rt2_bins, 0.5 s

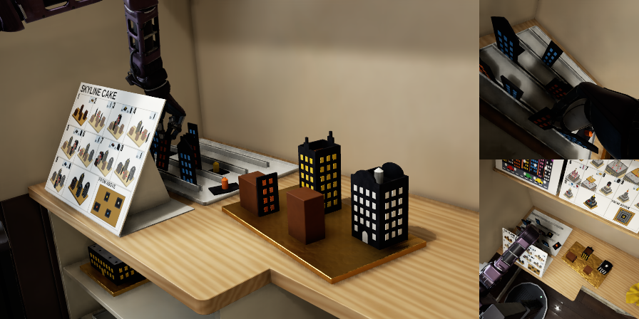R 212 -571 120, -5 32 -95, 15 -94 -32, 1, tips 13 32 104, 20 44 106, 6 45 106, -8 35 50, -18 34 45. Base. Camera -1081 -89 486, 84 -45 -31, -49 -87 -8

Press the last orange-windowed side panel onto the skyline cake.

0 128 129 162 109 124 73 255 128 128 128 128 128 128 128 128 128 128 128 128 128 128 128 128 128 128
